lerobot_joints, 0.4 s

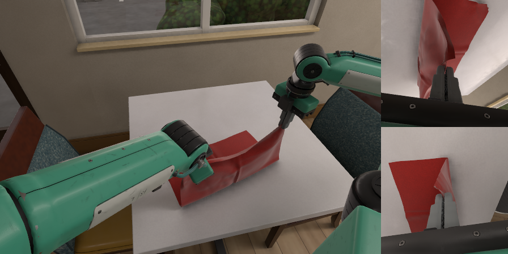R joints 78 114 -61 132 103 -98 137, 286 -522 963, 4 -4 -100, -89 45 -5, 2. L joints 122 -4 -107 101 -77 38 -15, 431 -251 958, 13 -51 -85, 84 -39 37, 2. Torso joints 507. Camera 242 79 1428, 40 -62 -67, -84 -54 0
{"right_j1.pos": 77.5, "right_j2.pos": 114.1, "right_j3.pos": -61.3, "right_j4.pos": 132.2, "right_j5.pos": 102.5, "right_j6.pos": -97.6, "right_j7.pos": 136.7, "right_grip.pos": 2, "left_j1.pos": 121.5, "left_j2.pos": -4.1, "left_j3.pos": -107.4, "left_j4.pos": 101.4, "left_j5.pos": -76.6, "left_j6.pos": 37.6, "left_j7.pos": -15.1, "left_grip.pos": 2, "t1.pos": 506.9}

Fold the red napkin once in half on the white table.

{"right_j1.pos": 73.5, "right_j2.pos": 105.3, "right_j3.pos": -68.7, "right_j4.pos": 121.9, "right_j5.pos": 92.5, "right_j6.pos": -90.3, "right_j7.pos": 133.9, "right_grip.pos": 0, "left_j1.pos": 111.5, "left_j2.pos": -5.8, "left_j3.pos": -114.9, "left_j4.pos": 92.9, "left_j5.pos": -91.3, "left_j6.pos": 20.5, "left_j7.pos": -11.8, "left_grip.pos": 0, "t1.pos": 508.7}
